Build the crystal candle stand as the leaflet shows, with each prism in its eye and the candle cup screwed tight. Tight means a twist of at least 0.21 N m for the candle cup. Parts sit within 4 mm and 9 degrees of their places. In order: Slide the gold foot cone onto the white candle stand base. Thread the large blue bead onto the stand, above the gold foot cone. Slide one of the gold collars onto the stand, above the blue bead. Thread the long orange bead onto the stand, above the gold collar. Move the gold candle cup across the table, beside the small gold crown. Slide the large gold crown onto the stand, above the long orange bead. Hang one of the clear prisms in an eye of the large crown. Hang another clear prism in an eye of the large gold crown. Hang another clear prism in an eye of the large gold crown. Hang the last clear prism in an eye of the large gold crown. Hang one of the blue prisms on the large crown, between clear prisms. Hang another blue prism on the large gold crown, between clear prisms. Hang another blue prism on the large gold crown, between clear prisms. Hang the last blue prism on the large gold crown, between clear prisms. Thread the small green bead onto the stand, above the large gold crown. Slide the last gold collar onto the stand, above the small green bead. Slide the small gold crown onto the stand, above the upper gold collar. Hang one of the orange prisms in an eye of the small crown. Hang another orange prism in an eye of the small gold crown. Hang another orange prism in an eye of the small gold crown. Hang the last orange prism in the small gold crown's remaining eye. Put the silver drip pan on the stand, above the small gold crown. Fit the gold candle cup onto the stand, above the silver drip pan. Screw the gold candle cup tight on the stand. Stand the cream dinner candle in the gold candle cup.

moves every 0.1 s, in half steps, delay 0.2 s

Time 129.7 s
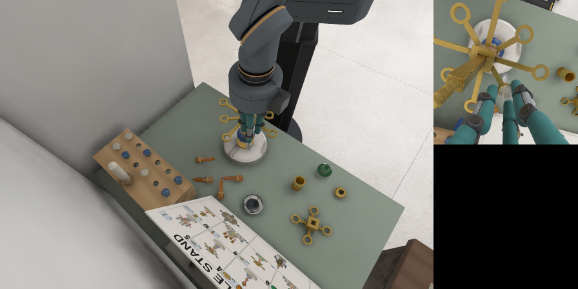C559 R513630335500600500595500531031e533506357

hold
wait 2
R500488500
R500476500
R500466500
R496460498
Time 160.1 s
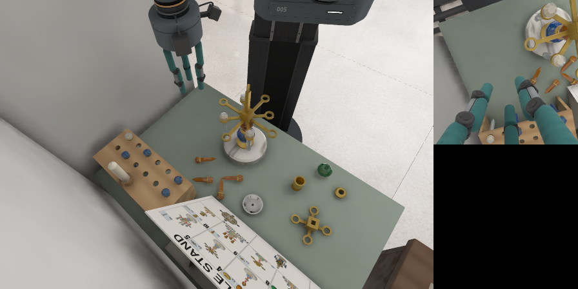C559 R471617365500600500596500473040e509502376

R415510469499492503500
R415510469499492503500
R414512472498492501500
R413512470498492501500e441546486
R414512472498492501500
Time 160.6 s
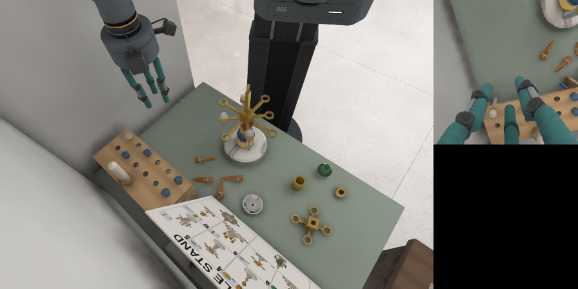C559 R447619357501600501598500480040e490512371

R419514473498492504500
R431526478498494504500
R449538481
R471546489498498501500
R487546494
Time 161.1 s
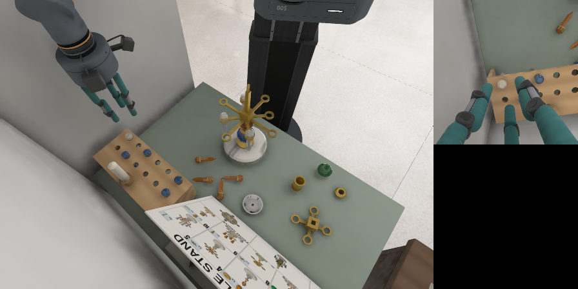C559 R427625351501600501599499486040e475526368

R496546498
R499544498
R500538500
R500528500
R500516500
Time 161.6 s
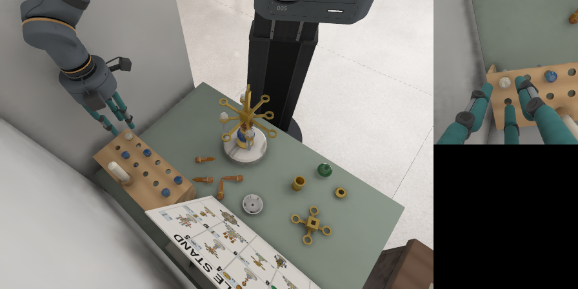C559 R424637349501600500599499487040e471534367

hold
hold
R500506500
R500512500
R500514500
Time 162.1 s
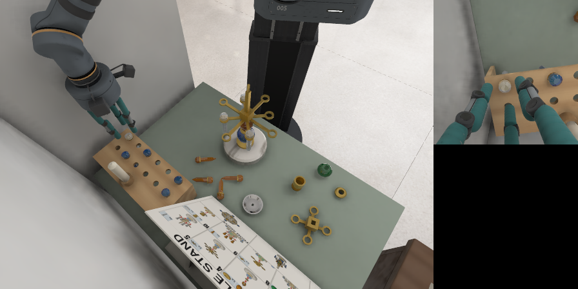C559 R424640349500600500599500487040e471535367

R500514500
R498514501
R497514499
R499514498
R499514498
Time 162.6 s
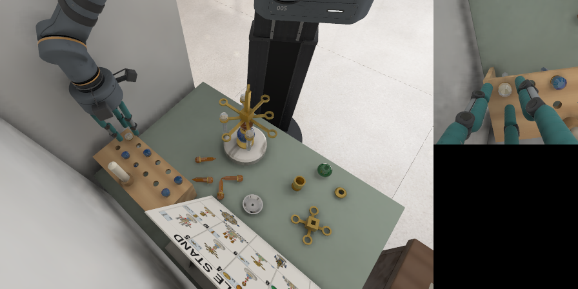C559 R424644349500600500599500487040e470538367

R500514500
R498514501
R500514500
R500512500
hold
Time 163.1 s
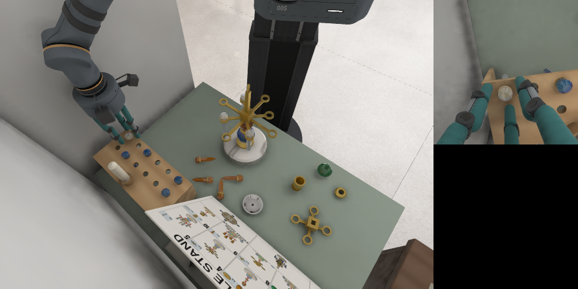C559 R424648349500600500599500487040e469541366

R500502500
R500500500500500500477
hold
hold
hold
hold
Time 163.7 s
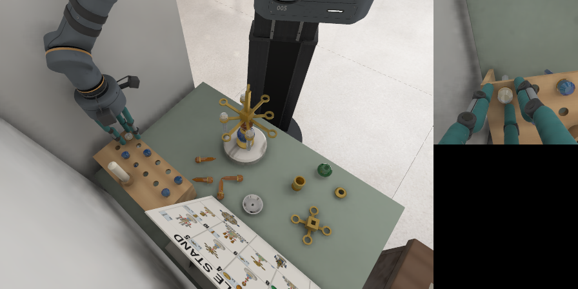C559 R424649349500600500599500487030e469541366

hold
hold
hold
R500500500500500500505
hold
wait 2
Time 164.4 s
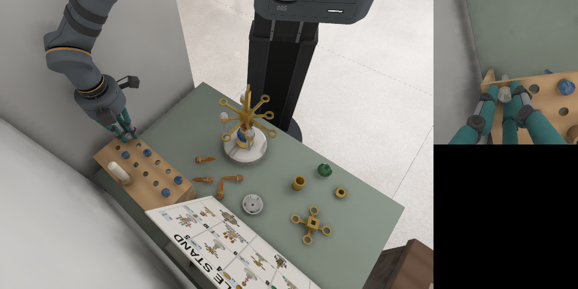C559 R424649349500600500599500487021e469541366

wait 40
R500490500
R500480500
R500472500
R501468502
R500466500
R500466500
R500466500
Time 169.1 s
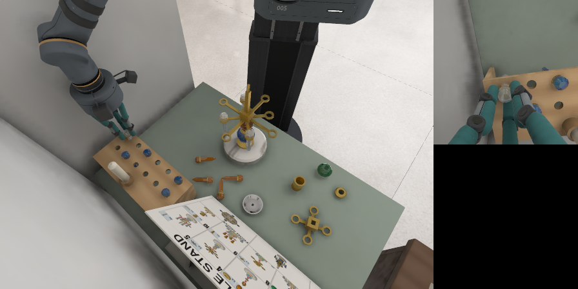C559 R423642349500600500599500487021e470536367

R500466500
R500466500500500500500
R500466500
R500468500
R500468500
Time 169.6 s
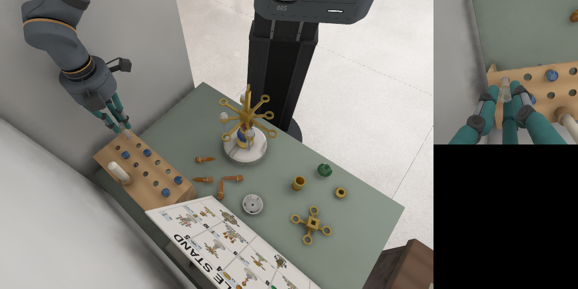C559 R423633349500600500599500487021e472530368

R500466500e508486502
R503464498e513484502
R517458493e522474498
R530450484
R540440481
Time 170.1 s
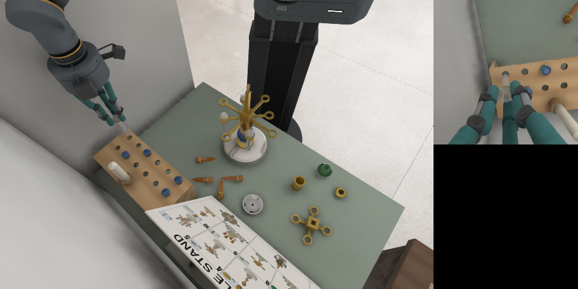C559 R424624349500600500599500487021e475524368

R543436479
R543436479
R547438477
R557446475502498499500
R570456477
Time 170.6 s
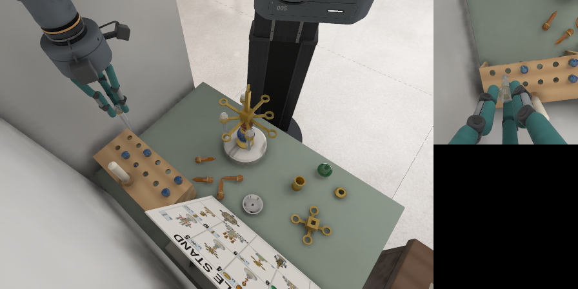C559 R435607344499600500599501487021e487512366

R584472481500496500500
R593486480499494498500
R598496482501494497500
R598500482
R598500484502494499500
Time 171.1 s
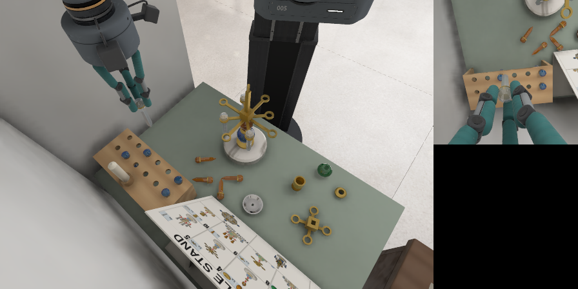C559 R456599338499600499600501491021e506502365

R598498484502494499500
R598498484502494499500
R597500483502494499500
R598500484501494497500e571490502
R599500486499494498500e570490505
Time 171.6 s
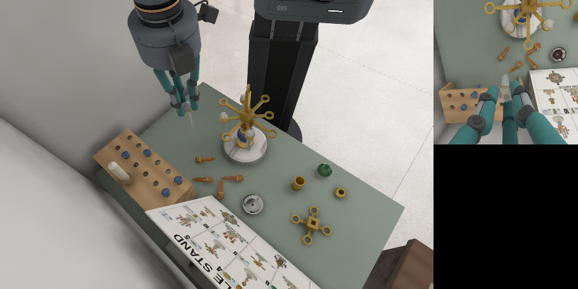C559 R483599333499600500600501496021e526496365

R598498493500494500500e566486510
R592498502e563486516
R583498519502496499500
R575500537501494497500
R564500553
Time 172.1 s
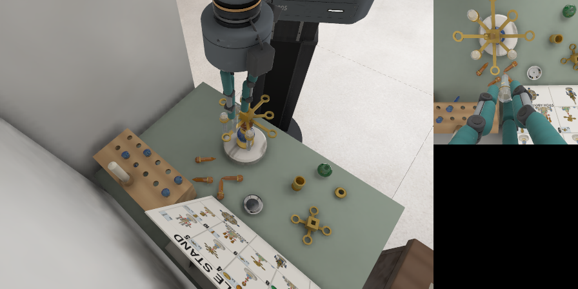C559 R508599332499600500600501500021e544493370

R553500562502498499500
R545500564502496499500
R541502562
R531512545
R518524527
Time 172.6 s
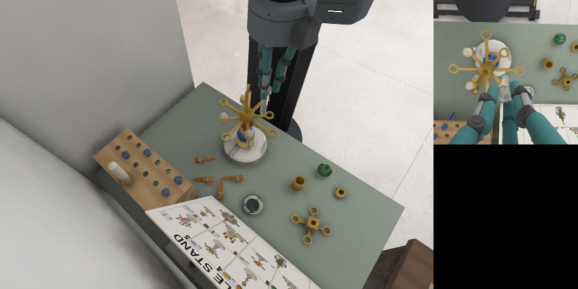C559 R523599347500600499600500504021e556488382

R506528510
R501524502
R500520500
R501516502
R501510502
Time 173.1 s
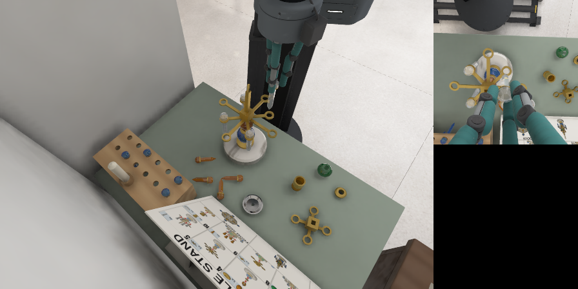C559 R527605352500600500600500505021e555489381

hold
hold
hold
R502504499
R502510499500498500500
R502512499
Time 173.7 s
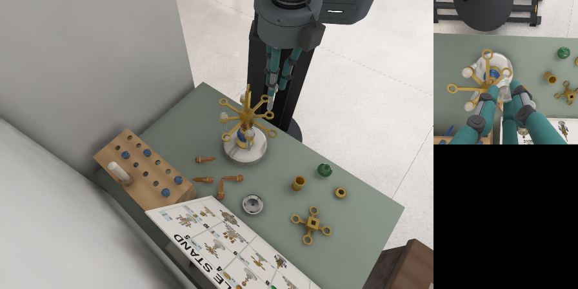C559 R527607352500600500600500504021e554489380

R502512499
R502512499
R502514499
R500514500
R500512500
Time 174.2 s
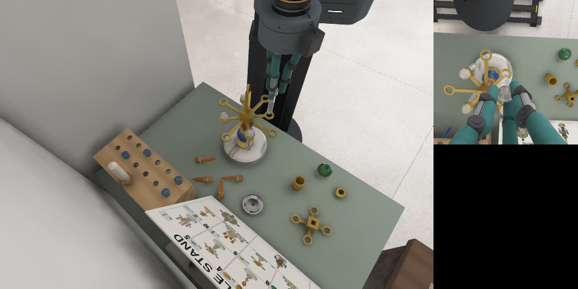C559 R528610352500600500600500505021e553490377

R500512500
R501512502
R500512500
R500512500
R500514500
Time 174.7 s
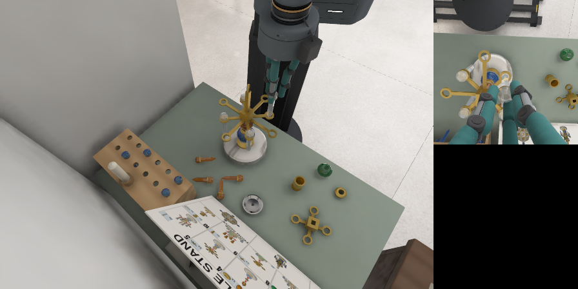C559 R528614352500600500600500505021e551491375

R500516500e497512495
R500518500e497514495
R501520502e496514493
R500520500
R500522500
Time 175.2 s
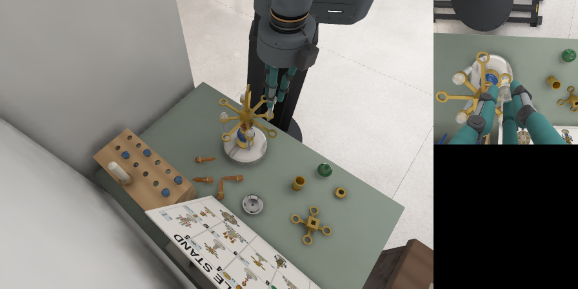C559 R528618352500600500600500505021e549494373

R500522500
R500522500
R500520500
R500520500
R500520500
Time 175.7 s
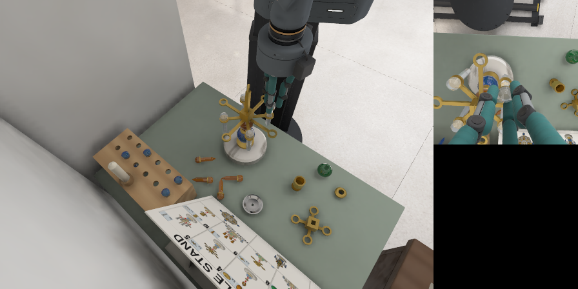C559 R528624352500600500600500505021e546498370

R500520500
R500518500
R500514500
R500510500
R500506500
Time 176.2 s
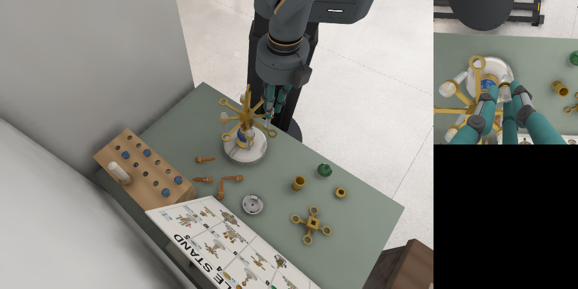C559 R528630352500600500600500505021e543501367

R500504500
R500502500
hold
hold
R500500500500500500519
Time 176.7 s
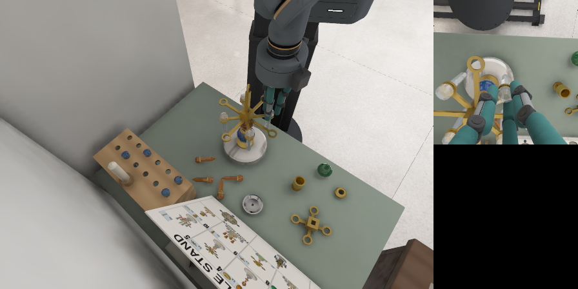C559 R528631352500600500600500505021e542502367

hold
hold
hold
hold
hold
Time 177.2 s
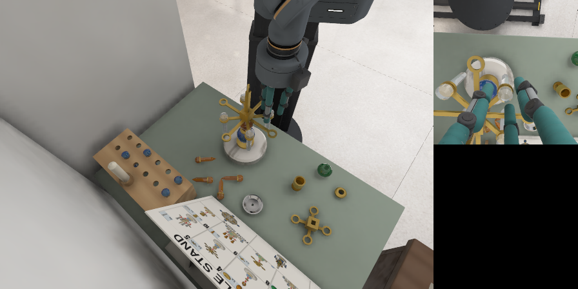C559 R528631352500600500600500505040e542502367

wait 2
R500488500
R500476500
R500466500
R502460499
R505454488
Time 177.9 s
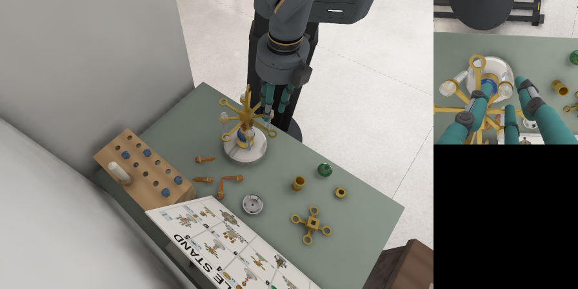C559 R528626352500600500600500505040e545499369

R507452473500496500500
R510462446500492500500
R507478422502490499500
R481490416502486499500
R450496423500484500500
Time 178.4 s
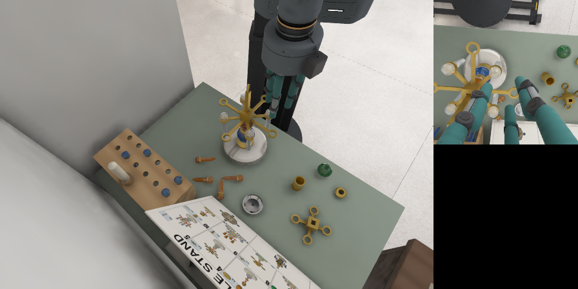C559 R529616341500600500599500510040e551495369

R430500432497482499500
R425502440497482499500
R421504449497484499500
R417506458497484499500
R415510469498484501500
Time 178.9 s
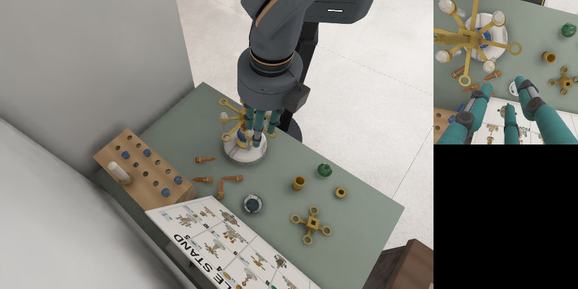C559 R512616323500600501597500526040e538501357

R412512477498486501500
R413514482498488501500
R412514485498488501500
R412514485498486501500
R413514486498486501500
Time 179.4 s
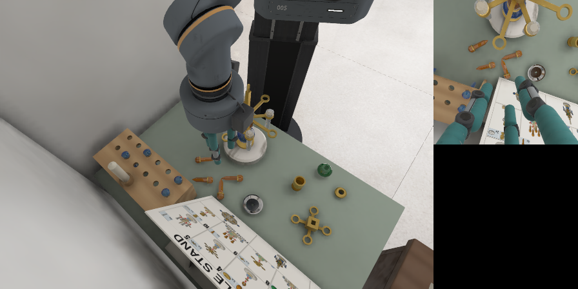C559 R489619317500600501592500538040e521509350

R416516487498488501500
R420520487498490501500e444542491
R437530488498490501500
R455540491498492501500
R475544494
